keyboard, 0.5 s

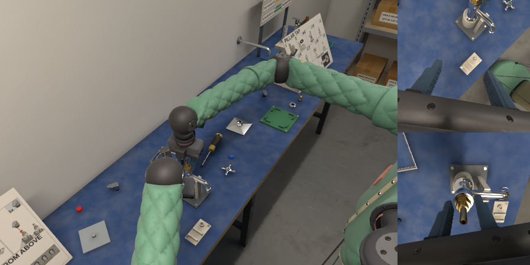R -66 805 697, 1 100 1, 92 -1 -39, 36. L -85 712 507, 3 91 42, 100 0 -7, 70. Base. Camera 965, -2 68 73, 100 3 0

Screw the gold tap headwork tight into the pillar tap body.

R> f1 x6
